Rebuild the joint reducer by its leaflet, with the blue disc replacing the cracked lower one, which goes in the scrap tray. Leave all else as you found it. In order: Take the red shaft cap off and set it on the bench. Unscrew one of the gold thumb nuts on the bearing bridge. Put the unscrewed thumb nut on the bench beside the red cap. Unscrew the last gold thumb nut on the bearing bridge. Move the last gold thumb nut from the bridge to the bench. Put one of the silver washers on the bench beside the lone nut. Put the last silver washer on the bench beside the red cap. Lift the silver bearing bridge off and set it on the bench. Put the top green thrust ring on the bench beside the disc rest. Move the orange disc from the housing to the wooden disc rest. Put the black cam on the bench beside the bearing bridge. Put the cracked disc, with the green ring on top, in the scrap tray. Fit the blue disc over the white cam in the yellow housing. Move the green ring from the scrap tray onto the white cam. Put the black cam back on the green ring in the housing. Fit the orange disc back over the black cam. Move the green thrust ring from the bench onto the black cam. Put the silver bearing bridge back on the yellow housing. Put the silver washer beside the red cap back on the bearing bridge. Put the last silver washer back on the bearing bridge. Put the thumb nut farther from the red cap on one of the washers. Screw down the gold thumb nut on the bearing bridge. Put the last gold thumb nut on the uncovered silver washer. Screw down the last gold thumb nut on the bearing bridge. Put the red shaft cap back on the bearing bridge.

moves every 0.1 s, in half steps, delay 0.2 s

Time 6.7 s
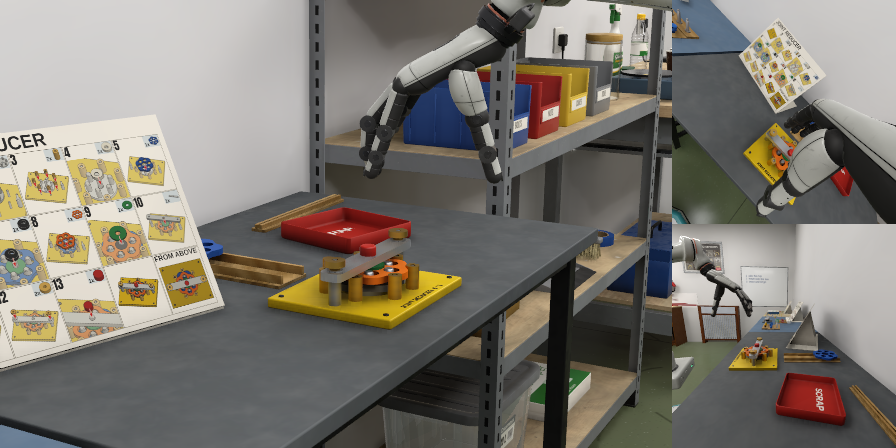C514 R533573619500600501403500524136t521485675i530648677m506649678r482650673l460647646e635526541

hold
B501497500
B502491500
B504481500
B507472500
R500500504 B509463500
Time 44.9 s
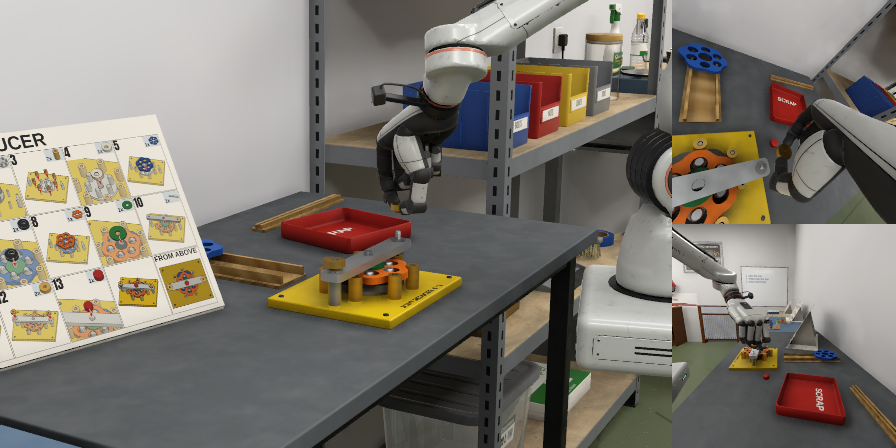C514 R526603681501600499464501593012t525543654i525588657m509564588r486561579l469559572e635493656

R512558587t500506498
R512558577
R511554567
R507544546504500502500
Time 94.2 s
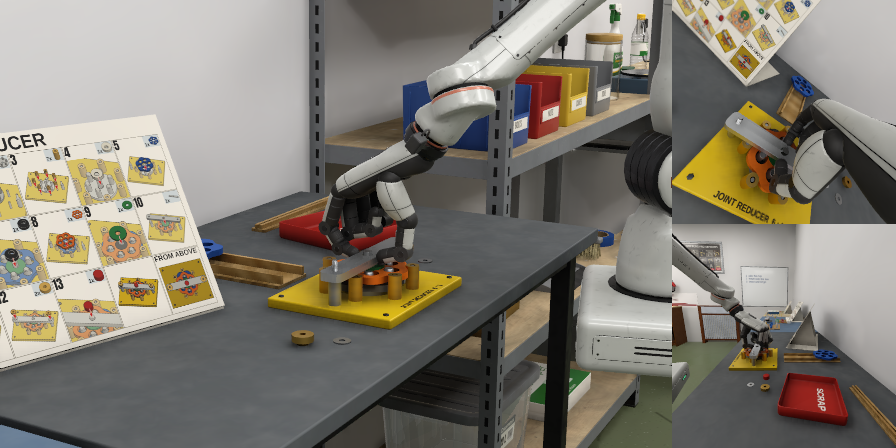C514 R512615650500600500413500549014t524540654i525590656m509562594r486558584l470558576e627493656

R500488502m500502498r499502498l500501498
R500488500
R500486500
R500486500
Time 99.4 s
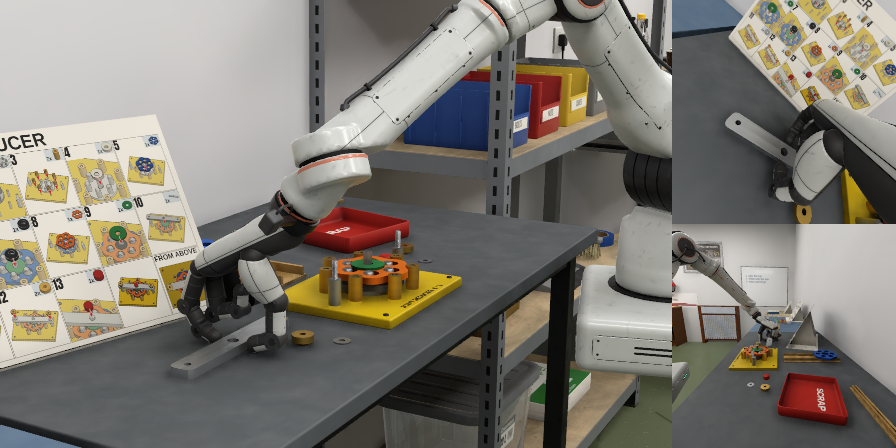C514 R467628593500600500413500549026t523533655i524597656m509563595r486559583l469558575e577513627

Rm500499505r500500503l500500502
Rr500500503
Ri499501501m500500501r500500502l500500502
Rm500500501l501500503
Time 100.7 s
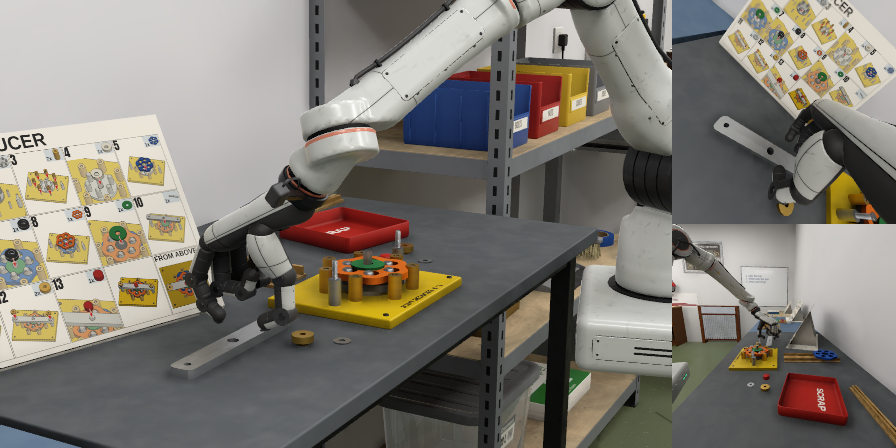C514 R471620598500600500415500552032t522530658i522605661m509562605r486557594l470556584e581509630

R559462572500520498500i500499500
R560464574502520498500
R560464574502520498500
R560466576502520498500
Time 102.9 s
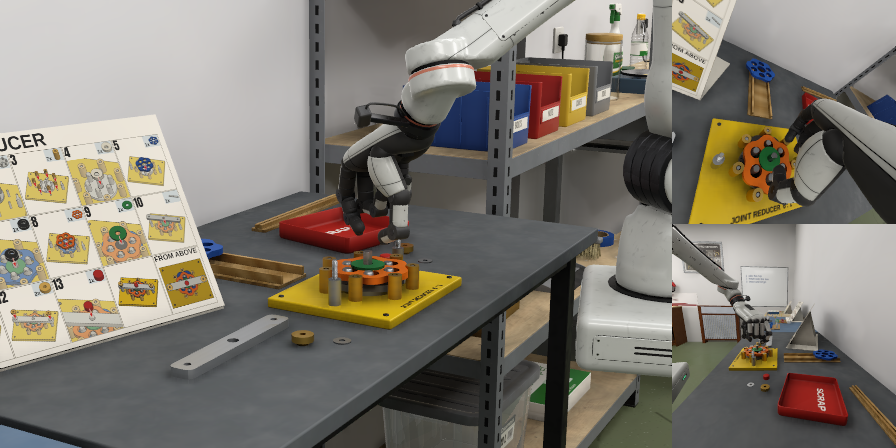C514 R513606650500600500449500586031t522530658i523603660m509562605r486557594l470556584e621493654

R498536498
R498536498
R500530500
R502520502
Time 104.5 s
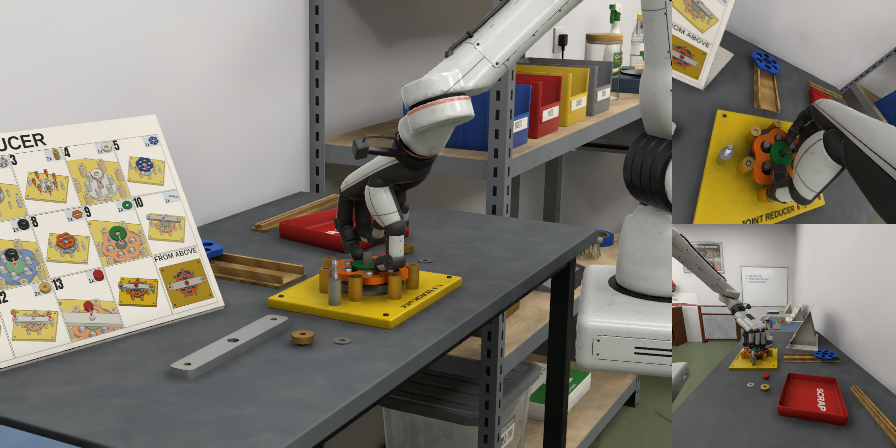C514 R512616649500600500449500586025t523532656i524596656m509562605r486557593l470556584e614493652

Rm500500495r500500496l501501496
Rm500500496r500501497
R500500502i500495499r500501497
R500498502
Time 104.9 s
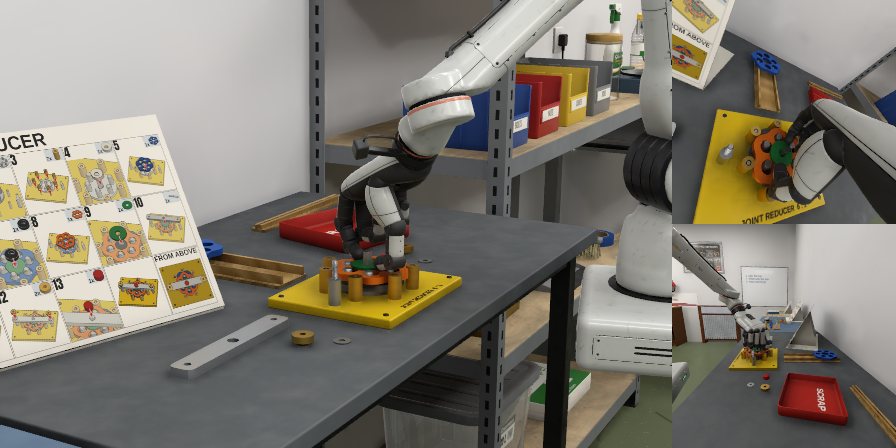C514 R512616649500600500449500586024t523534655i524596656m509562599r486557588l470557579e614493652

R500496500
R500492500m500500499l500500499
R500484500m500501497r499501497l500501497
R500476502m500501496
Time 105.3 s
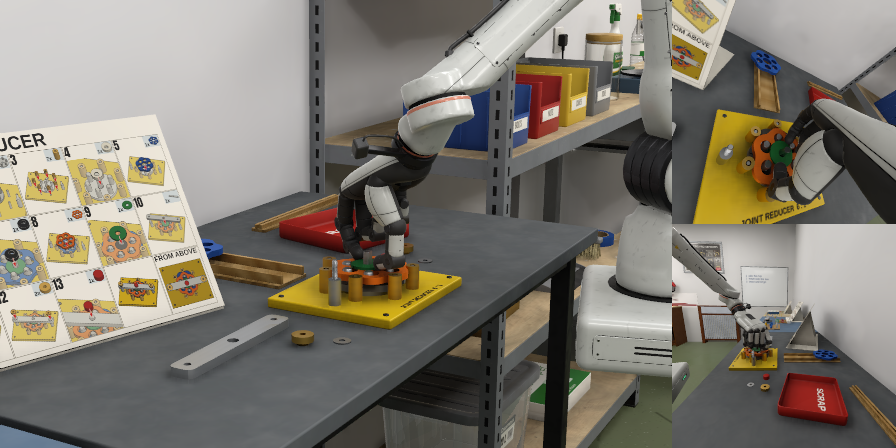C514 R512616649500600500449500586024t523534655i524596657m509562597r486558586l470557579e614493652

R500470502i501494498m500500496r500501497l500501497
R500464502i501495499m500501496r500501497l500501497
R495462510m500501498r500502498l501500498
R488466523t501504499
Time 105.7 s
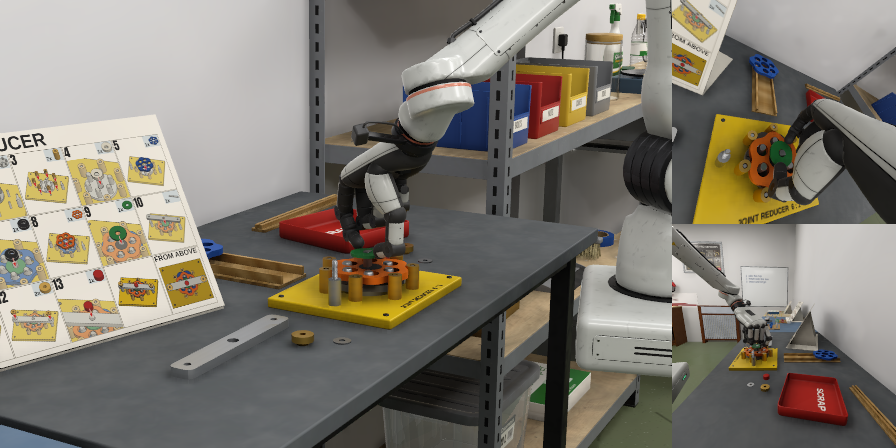C514 R512611649500600500449500586024t523534655i524596657m509563593r486559583l469558575e617493653

R473482542
R460498559m500499501l500500501
R451506572
R448508582t500505499i501495498m500500499
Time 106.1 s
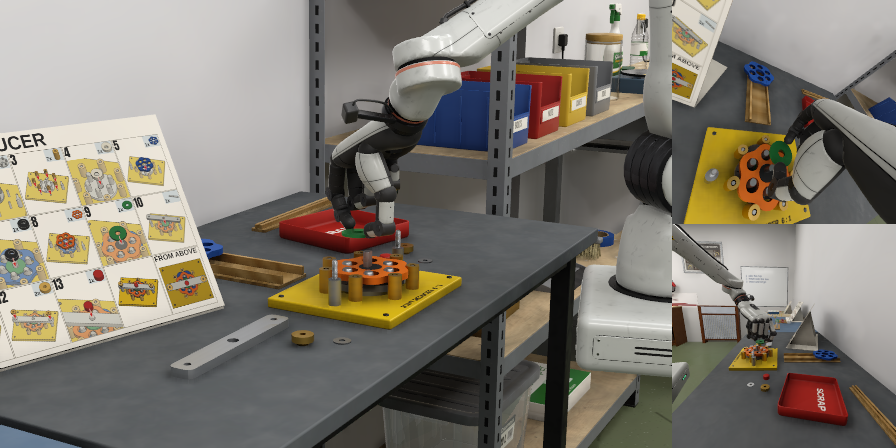C514 R508605656500600500449501586025t524534655i524596657m509564591r486560581l470558574e618493654

R446510584t500506498i501494497r499500499l500501499
R446514582502500502500t500507498i501493497m500501498r499501498
R446522582t500508497
R448530582i501492497l501500499
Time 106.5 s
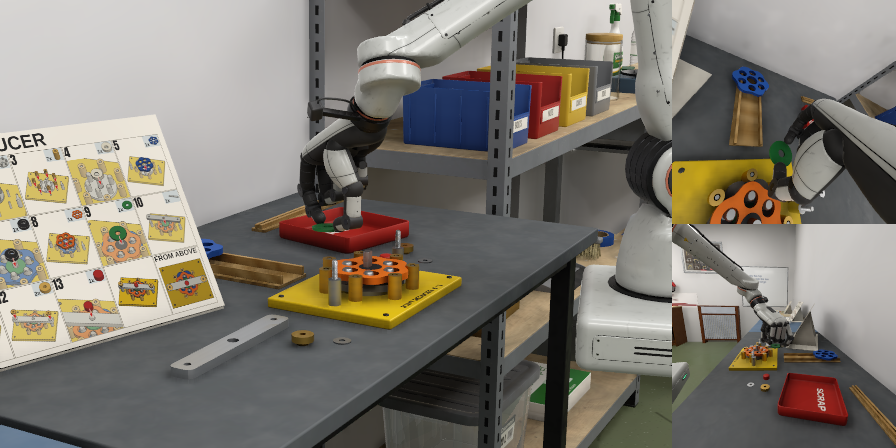C514 R496607673501600499449502586025t524534655i524596657m509563591r486561581l469559574e610494654

R452540578m500500499
R453546572r500500499
R459548563
R468544551
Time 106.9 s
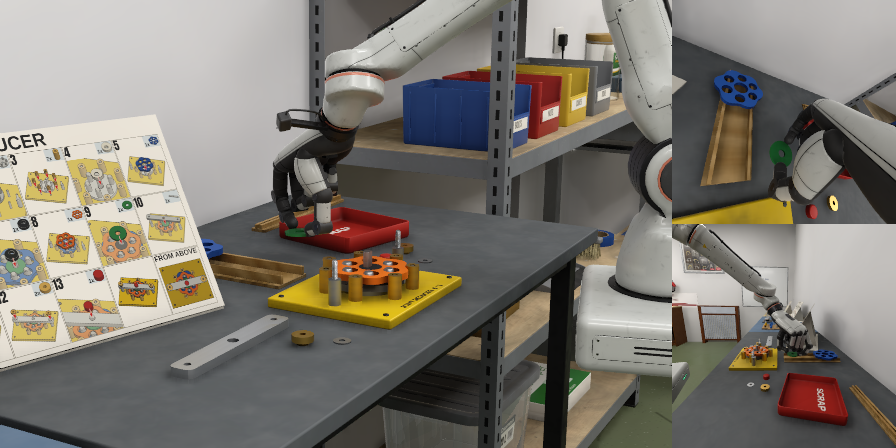C514 R485615690502600499449502586025t523534655i524596657m509564589r485561580l469559573e597497657

R480542534
R491536517
R498528506
R502518502
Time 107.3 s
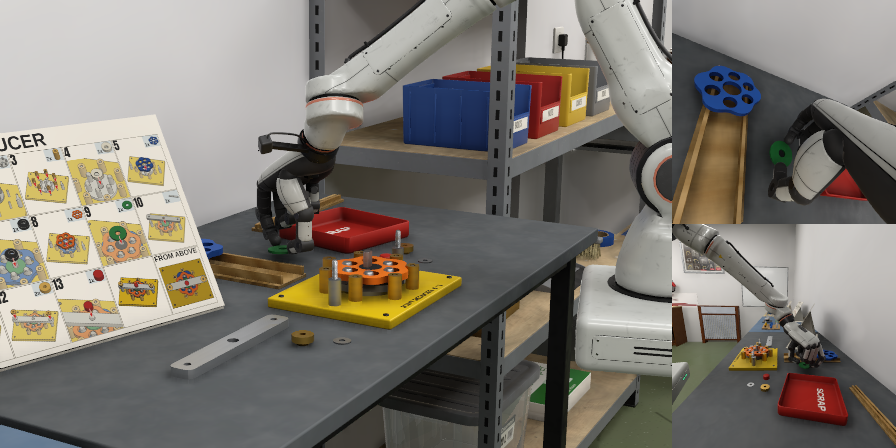C514 R479625700502600499449501586025t523534655i524596657m509564589r485561580l469559572e585502661

R502510500t501506499i501494498
Rt501505499i501495499
Rt501507498i501494498
Rt501508498
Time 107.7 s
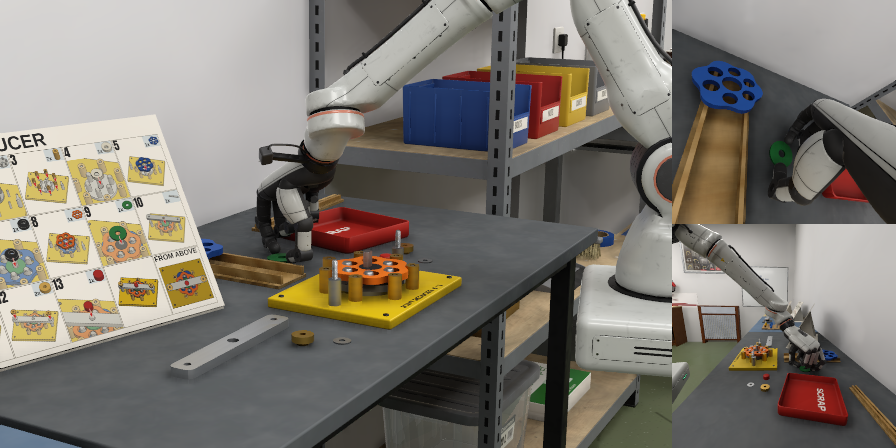C514 R478628701500600500449500586025t523533655i524595656m509564589r485561580l469559572e583503662

Rt501506498i501495498
R502502498t500502500i500498500
R502500498t500499500i500501500l500500501
R502494500t500498500l500500501
R502488500t500497500i500502500l501500500
R502482500t499496502i499506501m500499504r500499502l501499502
R502480498t500499501i499505501m500498509r500500505l501497507
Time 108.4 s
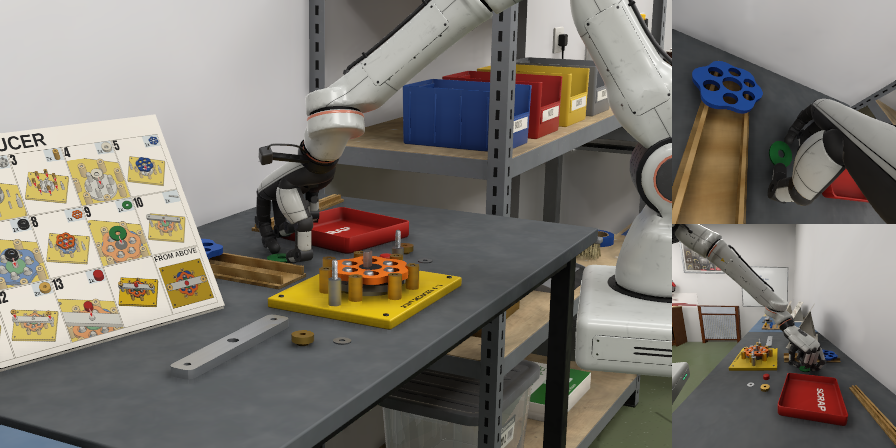C514 R478627701500600500449500586027t523532655i524596656m509564589r485561580l468559573e583503662

R502482500m500497511r500498505l500499505
R502486500t500502499m500500509r501496506l502497505
Rm500501506r500497506l502498504
Rm500501504r500498505l501499505
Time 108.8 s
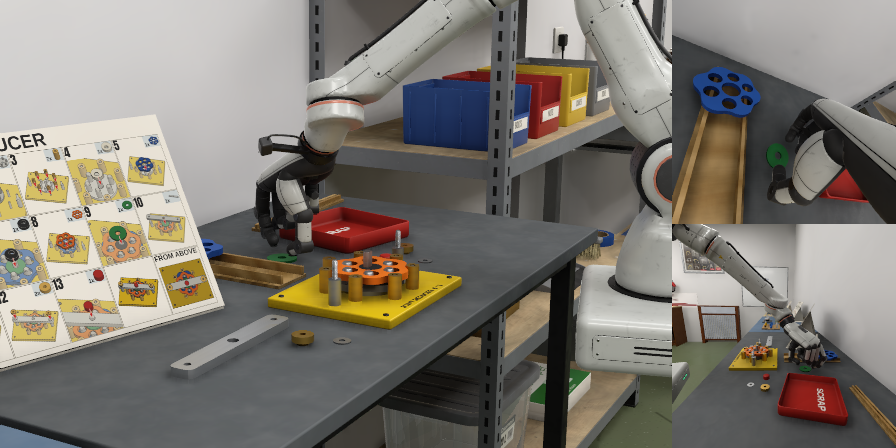C514 R478624700500600500449500586030t523530656i523602657m509561600r486559585l469557578e585502661

Rr500500503
Rr500500503
Rm500500501l500500501
Rr500501502
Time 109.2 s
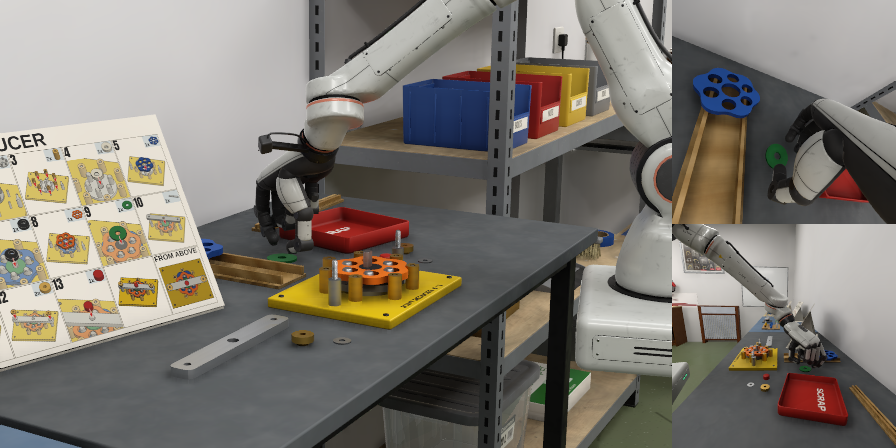C514 R478623700500600500449500586029t523531655i523602657m509562605r486557592l470555584e585502661

hold
R504498500
hold
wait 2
R504476496t497495509i498506510
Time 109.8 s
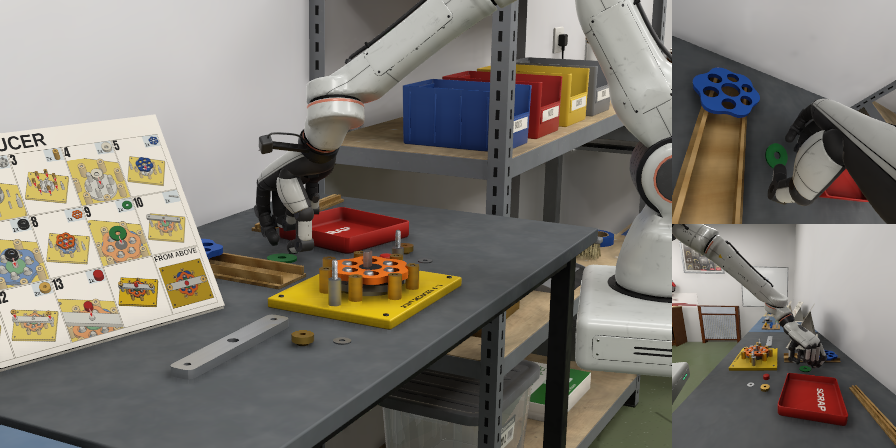C514 R479623700500600500449500586029t523531655i523602657m509562605r486557594l469555584e585502661

R509452489500498500500t497492517i498511521
R524438470500496500500t500487517i500511516
R543442451500494500500t503486510i501514507
R553446432500492500500t502482504i500516501
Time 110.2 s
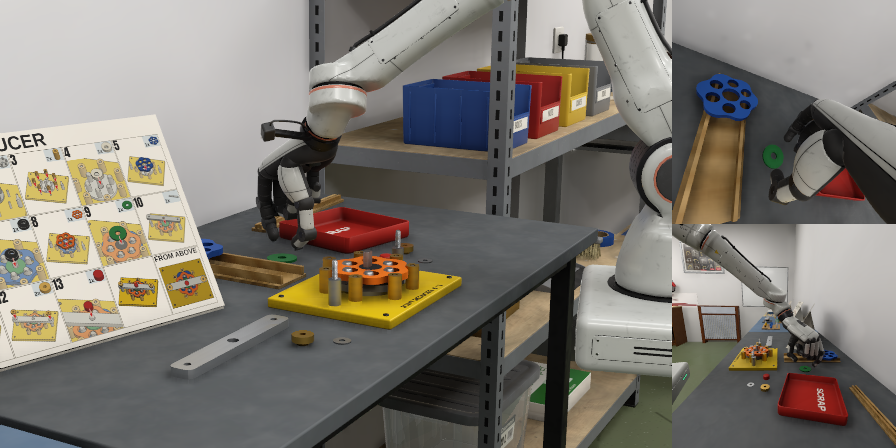C514 R480617699500600500448500585042t520524669i521612675m509562605r486557594l469555584e588501661

R560454421498490498500t501483502i499518501
R562462419498490498500t501483500i500515500
R564466417498490498500t498489500
R566470415498490498500t498494500
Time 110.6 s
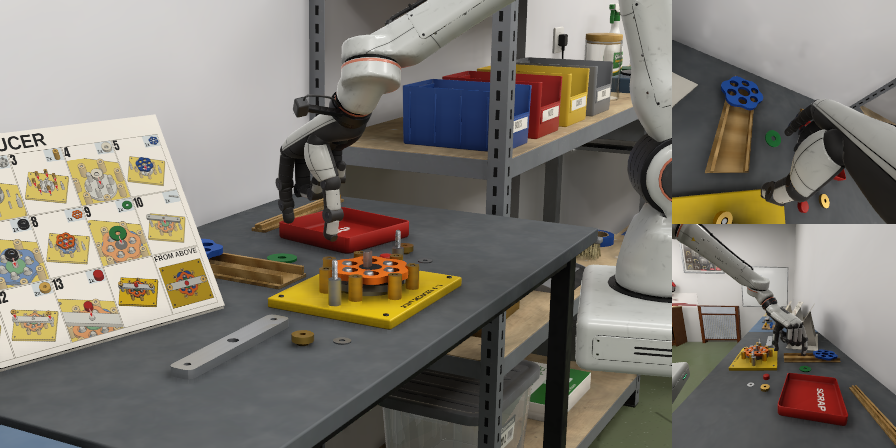C514 R491606683499600501443499582075t523502677i521634678m509562605r486557594l469555584e604495656

R568476415498490496500
R568482415498488496500
R564486417498488496500
R555490430498490496500
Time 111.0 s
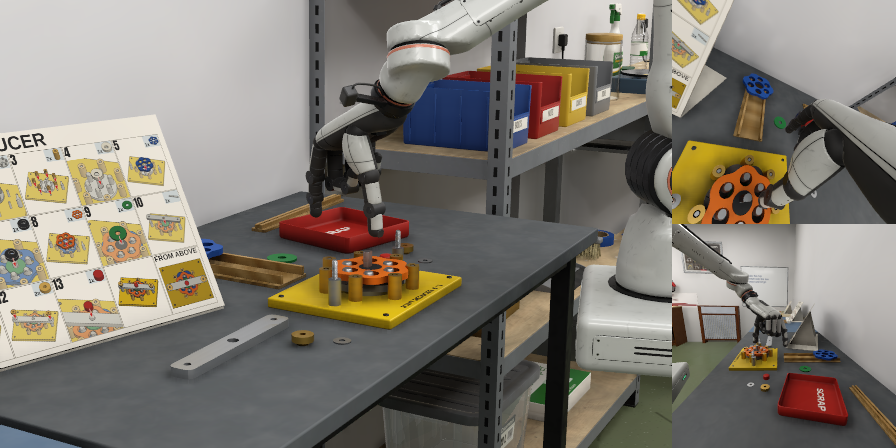C514 R505600665499600501437498578086t521493677i522639678m509562605r486557594l469555584e621493655

R542498447496494496500
R524516468496496496500
R511530487
R504524498
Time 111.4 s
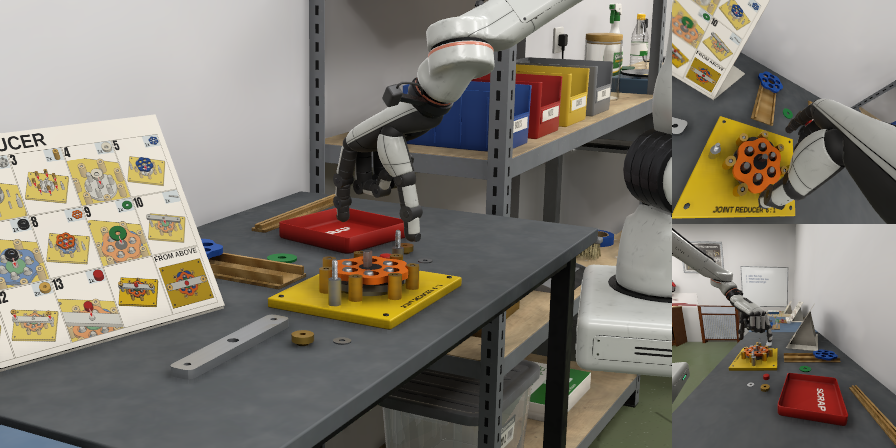C514 R516599651499600501432499574086t521493677i522639678m509562605r486557594l469555584e632493658

hold
R500500502
hold
hold
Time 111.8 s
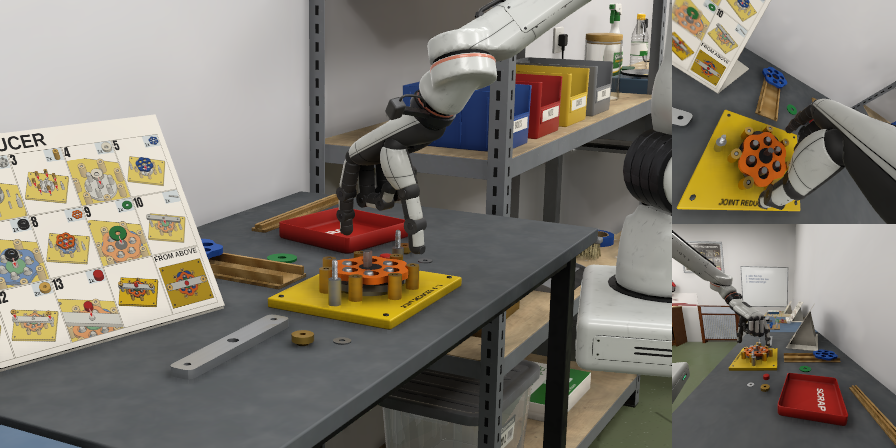C514 R516603650501600500432500573086t521493677i522639678m509562605r486557594l469555584e630493657

hold
hold
R500500502
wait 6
R500516502
R498532502500500502500
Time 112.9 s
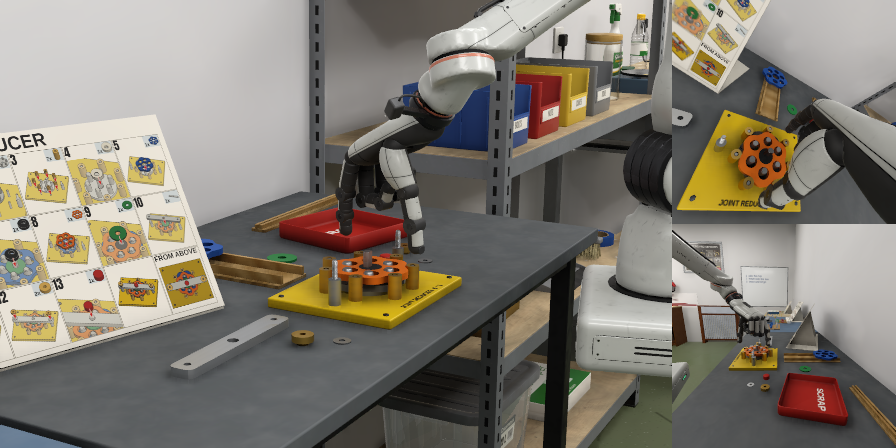C514 R516603650501600500432500573086t521493677i522639678m509562605r486557594l469555584e630493657

R498542502
R500542502
R502536502
R502524502
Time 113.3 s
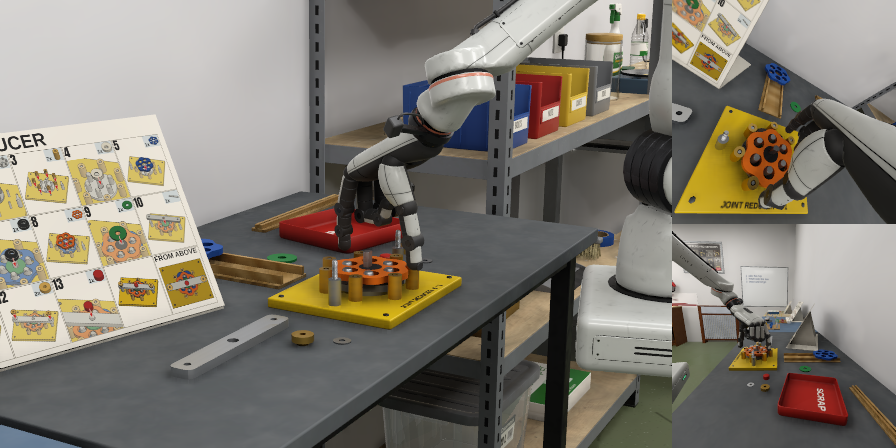C514 R516610650500600500432500573086t521493677i522639678m509562605r486557594l469555584e627493656

R502510500
hold
hold
hold
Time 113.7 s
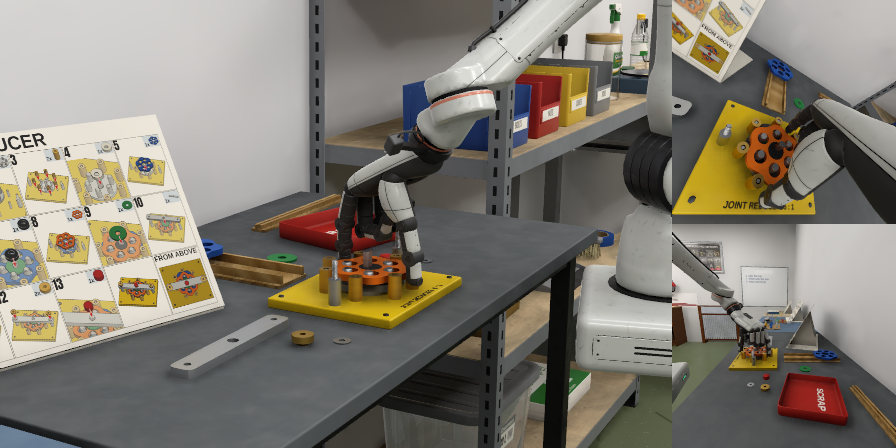C514 R516615650500600500432500573086t521493677i522639678m509562605r486557594l469555584e624493655

Rt500504500i500494500
R500500502
Rt500504499i500494500
Rt500503500i500493501
Rt500505500i500493500
Rt500506500i500494500
Ri500495500
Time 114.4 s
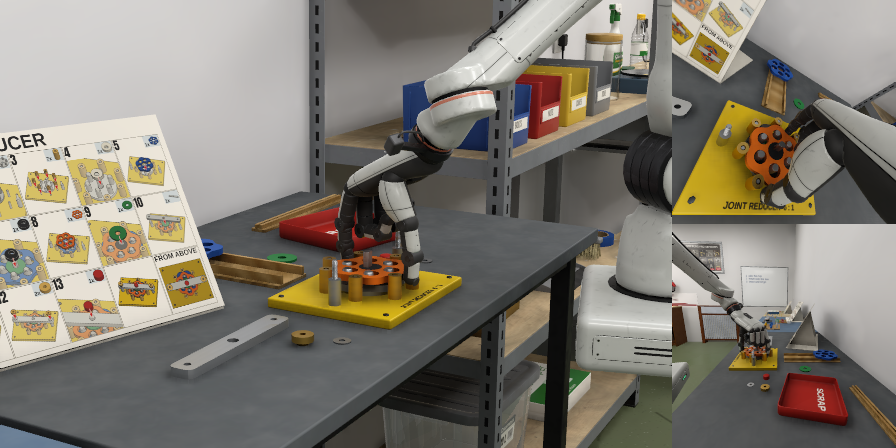C514 R515615650500600500432500573076t522499677i521631678m509562605r486557594l469555584e623493655

Ri500494501
Rt501513501i501484501m500500496r500500497l501501497
Rt501523501i502475500m500499495r500500496l501501496
Rt501526500i502472499m500500495r500500496
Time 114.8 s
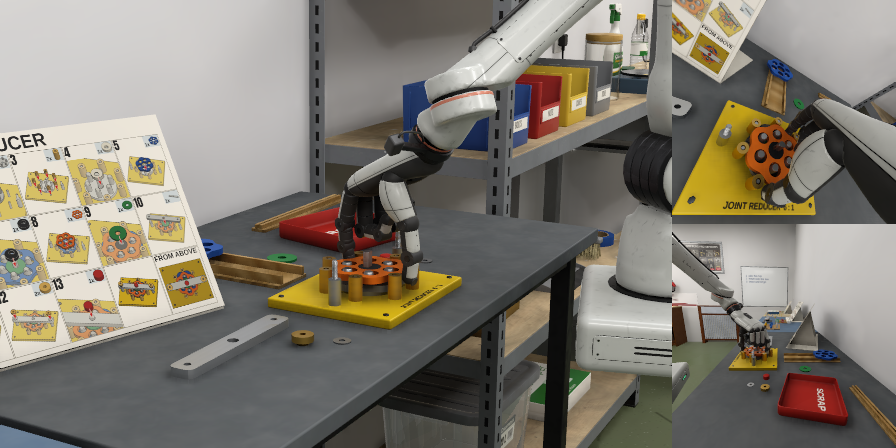C514 R515615650500600500432499573071t521502676i521628678m509562605r486557594l469555584e624493655

Ri502471499m500500495r500500496l501501496
Rm500500496r500500496
Rt502525500m500500496r500501496l501501497
Rm500500496r499501496l500501497
